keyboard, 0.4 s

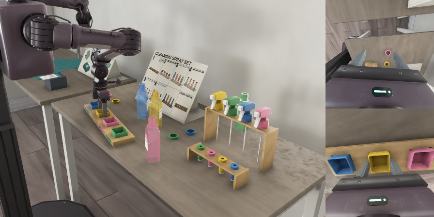R -298 637 1436, 0 100 0, 47 0 -88, 57. L -437 442 1802, 0 100 0, 88 0 47, 80. Base. Camera 679, 0 40 92, 100 0 0

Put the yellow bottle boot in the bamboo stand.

R> f2 x5
